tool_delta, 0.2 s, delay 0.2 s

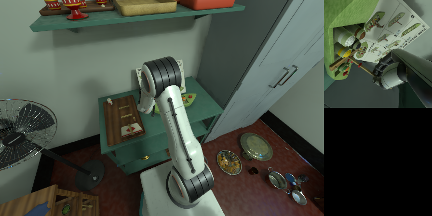R 87 604 703, 93 6 36, -36 9 93, 4, tips 21 52 176, 34 78 177, 9 76 177, -14 61 79, -31 59 72. Base. Camera 788, 0 76 65, 100 0 0

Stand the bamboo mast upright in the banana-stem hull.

R505499497500498501496t500509497i499497499m500495498r499500500l501500500 B500500500
